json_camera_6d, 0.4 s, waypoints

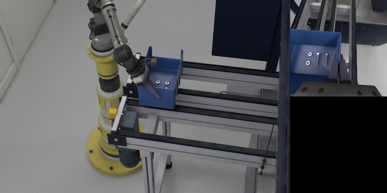R 51 -10 1817, 56 62 55, -21 75 -62, 3. Camera 2410, -5 -66 -75
{"arm": {"position": [0.051, -0.010, 1.817], "rotation": [0.802, -0.229, -0.552, -0.214, 0.751, -0.624], "gripper": 0.003}}

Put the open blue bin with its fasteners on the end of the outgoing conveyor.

{"arm": {"position": [0.020, 0.057, 1.766], "rotation": [0.803, -0.224, -0.553, -0.214, 0.757, -0.618], "gripper": 0.000}}
